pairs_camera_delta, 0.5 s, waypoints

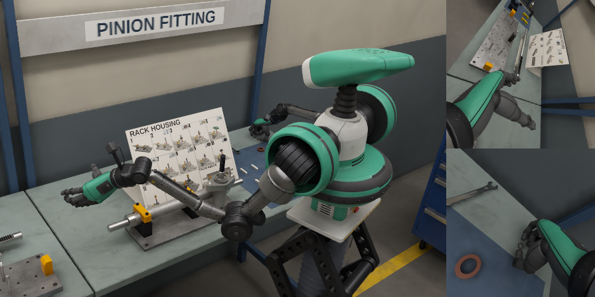R 163 -39 2328, -12 88 45, -73 -39 56, 13, tips 17 28 106, 18 67 108, 6 43 74, -10 40 66, -21 39 60. L -425 95 1483, -66 -14 74, 60 -68 41, 96, tips 15 12 123, 21 -106 124, 4 -106 125, -13 -107 122, -28 -104 102. Base. Camera 1091, 8 -87 -49

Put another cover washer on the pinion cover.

R: position x=+0 y=+1 z=+0 rotation rx=-0.1 ry=+0.0 rz=-0.1 grip=-9 thumb thumb_x=+1 thumb_y=+5 thumb_z=+0 index index_x=+1 index_y=-8 index_z=+0 middle middle_x=+0 middle_y=+0 middle_z=+0 ring ring_x=+0 ring_y=+0 ring_z=+0 little little_x=+0 little_y=+0 little_z=+0 | L: position x=+0 y=+0 z=+0 index index_x=+0 index_y=+0 index_z=+0 middle middle_x=+0 middle_y=+0 middle_z=+0 | base forward=+0 left=+0 turn_left=+0.0
